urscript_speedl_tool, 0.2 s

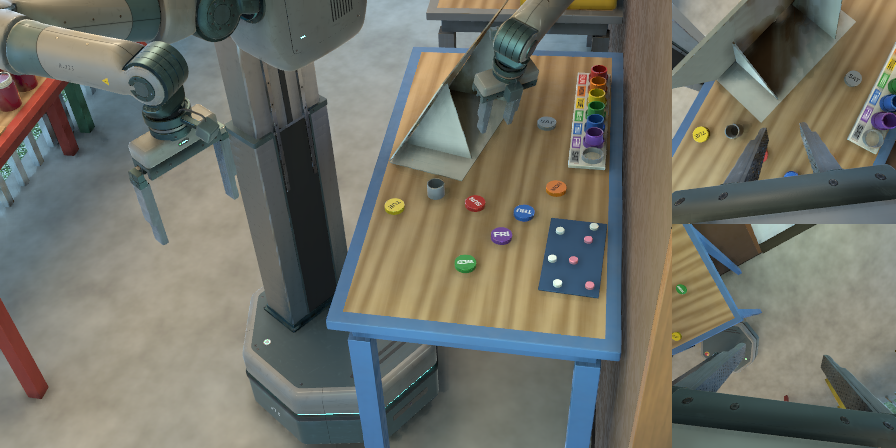R -322 898 1040, 0 100 0, -74 0 -68, 128. L 222 1191 1600, -11 95 28, 93 0 37, 54. Base. Camera 1356, -8 67 74, 99 11 0

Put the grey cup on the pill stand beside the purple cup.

speedl(in_tool([0.000, 0.002, 0.000, 0.00, 0.00, 0.00]), a=5) # right
rq_move(0) # right
speedl(in_tool([0.022, -0.218, 0.020, -0.04, 0.06, 0.12]), a=5) # left
rq_move(148) # left
set_base([0.000, 0.000, 0.00])
